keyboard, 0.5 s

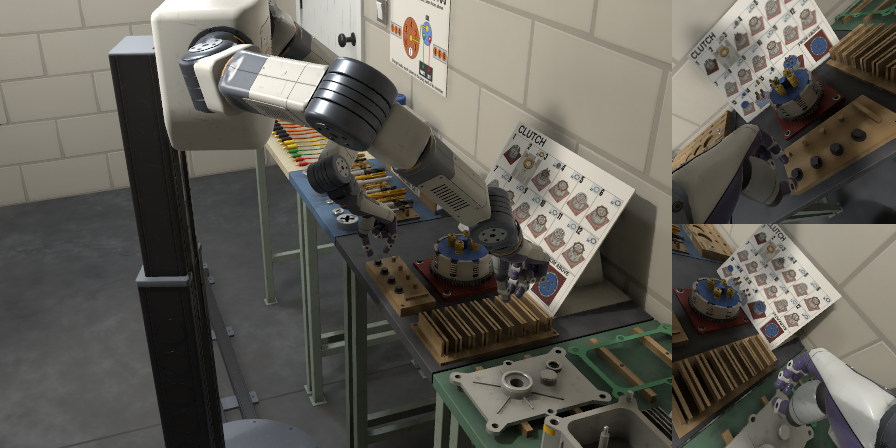R 292 725 1112, 1 100 0, 72 -1 69, 10, tips 15 34 124, 23 59 125, 6 59 126, -10 40 66, -21 39 59. L 75 824 1448, 0 100 0, -95 0 -32, 11, tips 15 -28 125, 16 -65 125, 6 -44 74, -10 -40 66, -21 -39 59. Base. Camera 1746, -1 46 89, 100 2 0

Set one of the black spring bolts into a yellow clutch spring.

L> f24 x11 thumb 0 -9 0 index 0 7 0
